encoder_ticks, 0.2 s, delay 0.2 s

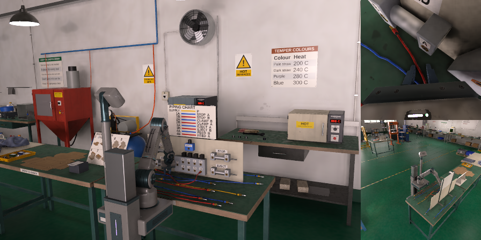R joints -12 37 4 107 52 15 -77, 622 201 835, 37 35 -86, 69 -73 0, 28. Torso joints 455. Base. Camera -1316 -1062 1625, 85 50 -16, 50 -87 -3
1917,2468,2091,3261,2636,2223,1171,28,455,0,0,2048

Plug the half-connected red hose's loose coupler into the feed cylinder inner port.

1920,2470,2095,3262,2638,2220,1168,6,455,0,0,2048
